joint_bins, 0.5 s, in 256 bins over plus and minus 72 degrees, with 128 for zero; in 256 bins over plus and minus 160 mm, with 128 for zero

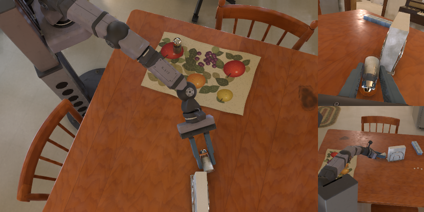R joints 61 83 36 -80 33 99, 302 -746 36, -14 -86 -49, -99 16 0, 39. Torso joints 716. Camera 115 -861 1166, 11 33 -94, 90 -44 -5

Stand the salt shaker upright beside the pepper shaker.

127 118 138 128 128 128 39 128
